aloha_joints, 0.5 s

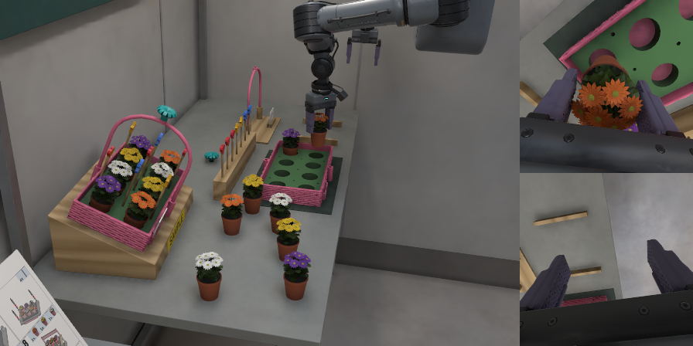R joints 89 104 -101 133 -81 -8 29, 240 -460 281, 0 0 -100, -100 -1 0, 93. L joints 78 -4 -112 88 -69 -11 137, 350 -66 145, -1 0 -100, 70 71 0, 68. Torso joints 628. Base. Camera 190 1732 834, 18 -88 -43, -98 -21 3
[1.360, -0.064, -1.955, 1.540, -1.199, -0.192, 2.396, 0.72, 1.555, 1.812, -1.764, 2.328, -1.417, -0.142, 0.499, 0.99, 0.628, 0.000, 0.000, 0.000]

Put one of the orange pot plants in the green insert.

[1.286, -0.094, -1.973, 1.436, -1.163, -0.229, 2.327, 0.66, 1.556, 1.813, -1.763, 2.327, -1.417, -0.140, 0.498, 0.99, 0.628, 0.000, 0.000, 0.000]
